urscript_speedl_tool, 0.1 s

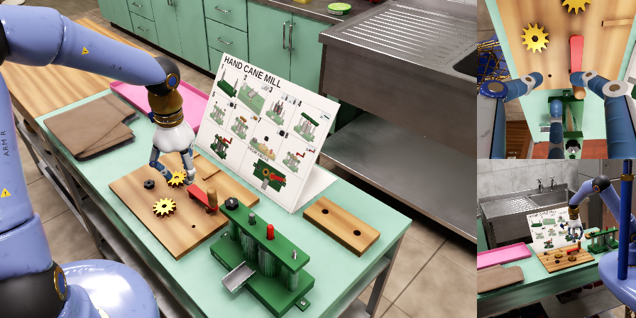R -166 585 655, 1 100 0, 99 0 13, 41, tips 0 -28 147, 25 14 147, -25 14 147. Base. Camera 720, -3 64 77, 100 5 0

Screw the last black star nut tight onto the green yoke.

speedl(in_tool([0.104, -0.054, 0.057, -0.01, -0.06, -1.66]), a=5)
rq_move(181)
set_thumb([0.000, 0.000, 0.000])
set_index([0.000, 0.000, 0.000])
set_middle([0.000, 0.000, 0.000])
set_base([0.000, 0.000, 0.00])
